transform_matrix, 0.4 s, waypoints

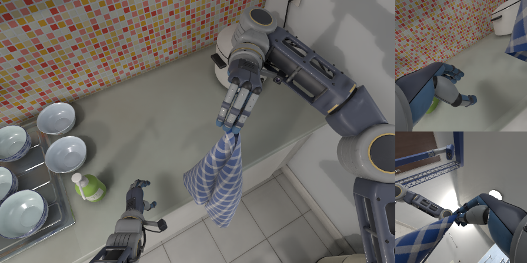R 656 -52 1400, -49 69 -53, -52 26 82, 0, tips 11 38 105, 18 40 105, 3 41 106, -10 39 103. L 760 135 967, 19 -45 -88, -97 8 -25, 52, tips 12 -7 104, 18 -72 105, 4 -72 105, -11 -72 102. Camera 503 101 1759, 42 -23 -88, -49 -87 0
right matrix: -0.700 -0.515 -0.495 0.656 -0.678 0.260 0.688 -0.052 -0.226 0.817 -0.531 1.400; gripper: 0.000; thumb: 0.011 0.038 0.105; index: 0.018 0.040 0.105; middle: 0.003 0.041 0.106; ring: -0.010 0.039 0.103
left matrix: -0.183 -0.965 0.185 0.760 -0.892 0.084 -0.445 0.135 0.414 -0.247 -0.876 0.967; gripper: 0.052; thumb: 0.012 -0.007 0.104; index: 0.018 -0.072 0.105; middle: 0.004 -0.072 0.105; ring: -0.011 -0.072 0.102

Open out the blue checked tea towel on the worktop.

right matrix: -0.699 -0.516 -0.494 0.656 -0.678 0.260 0.688 -0.053 -0.227 0.816 -0.532 1.400; thumb: 0.020 0.081 0.076; index: 0.014 0.015 0.089; middle: 0.005 0.028 0.098
left matrix: -0.333 -0.921 -0.204 0.748 -0.656 0.381 -0.651 0.111 0.677 -0.083 -0.731 0.946; gripper: 0.053; ring: -0.011 -0.073 0.102
